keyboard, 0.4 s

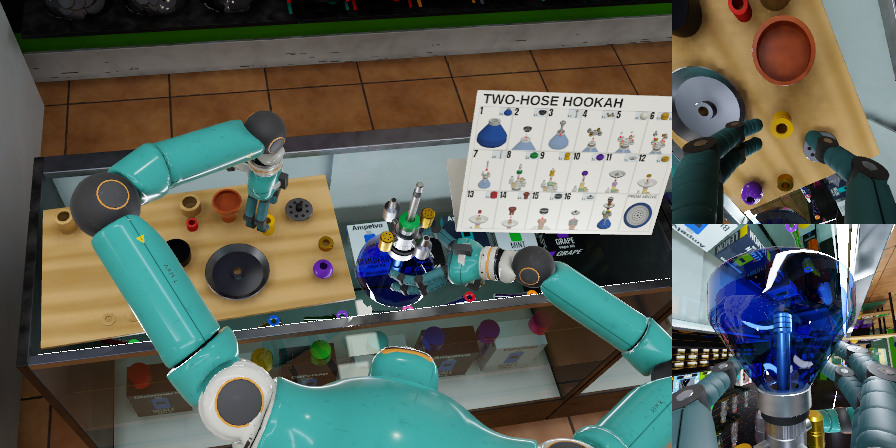R 210 1102 634, -86 42 29, -31 2 -95, 89, tips 0 -53 146, 12 60 147, -12 47 147. L -56 1116 735, 0 100 0, 36 0 93, 47, tips 0 32 146, 12 -31 147, -12 -32 147. Base. Camera 1190, 6 84 54, 100 -7 0

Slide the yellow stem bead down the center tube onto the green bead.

R> x15 L> f4 w1 x1
